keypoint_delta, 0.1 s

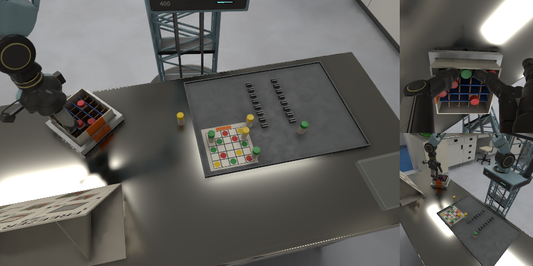R -387 635 412, -3 100 2, -79 -4 61, 27, tips 0 -26 175, 30 107 170, 0 24 178, -30 110 169. Camera 1583, 0 86 51, 100 0 0

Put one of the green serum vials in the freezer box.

R500498500505500496495500504t500494500i500514490m500501500r500509494
